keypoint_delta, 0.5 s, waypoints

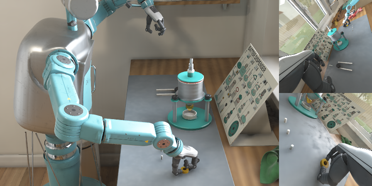R 134 859 1093, 0 100 0, 88 0 47, 12, tips 18 27 107, 18 65 108, 7 44 64. L 59 594 1811, 0 100 0, -74 0 67, 25, tips 17 -19 107, 16 -74 108, 6 -44 74. Base. Camera 865, -1 45 89, 100 3 0

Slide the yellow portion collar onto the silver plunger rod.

R499490501510501505489501493t500502498i501495498m500501498 L500500500497500503503500497t500500500i500500500m500500500 B500500500
